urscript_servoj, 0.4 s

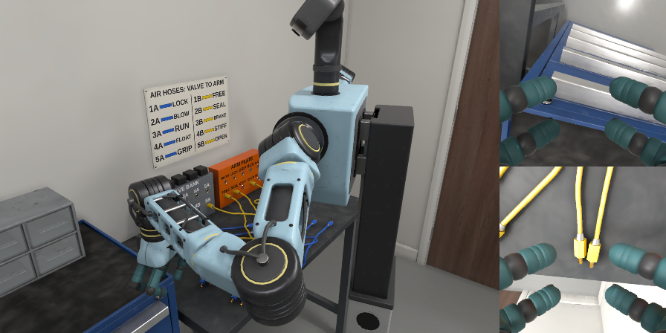R joints -9 103 -48 81 123 -39 -20, 261 -630 911, 0 0 -100, 99 -17 0, 34, tips 19 -25 110, 19 25 109, -19 25 110, -19 -25 110. L joints -39 64 32 135 69 -97 -62, 303 370 1031, 0 0 -100, 0 100 0, 34, tips 19 25 110, 19 -25 109, -19 -25 109, -19 25 110. Torso joints 832. Base. Camera -104 859 1549, 36 -86 -37, -93 -38 -2
servoj([-0.1628, 1.7999, -0.8348, 1.4203, 2.1519, -0.6771, -0.3511]) # right
rq_move(178) # right
set_thumb([0.019, -0.025, 0.110]) # right
set_index([0.019, 0.025, 0.109]) # right
set_middle([-0.019, 0.025, 0.110]) # right
set_ring([-0.019, -0.025, 0.110]) # right
servoj([-0.6864, 1.1182, 0.5672, 2.3523, 1.2044, -1.6930, -1.0807]) # left
rq_move(177) # left
set_thumb([0.019, 0.025, 0.110]) # left
set_index([0.019, -0.025, 0.109]) # left
set_middle([-0.019, -0.025, 0.109]) # left
set_ring([-0.019, 0.025, 0.110]) # left
set_torso([0.832])
set_base([0.000, 0.000, 0.0000])

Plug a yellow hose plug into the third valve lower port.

servoj([-0.1708, 1.5600, -0.7615, 1.2437, 1.9646, -0.7001, -0.3392]) # right
rq_move(205) # right
set_thumb([0.019, -0.018, 0.107]) # right
set_index([0.019, 0.016, 0.106]) # right
set_middle([-0.019, 0.017, 0.106]) # right
set_ring([-0.019, -0.017, 0.107]) # right
rq_move(176) # left
set_thumb([0.019, 0.026, 0.110]) # left
set_middle([-0.019, -0.026, 0.110]) # left
set_ring([-0.019, 0.026, 0.110]) # left
set_base([0.000, 0.000, 0.0002])
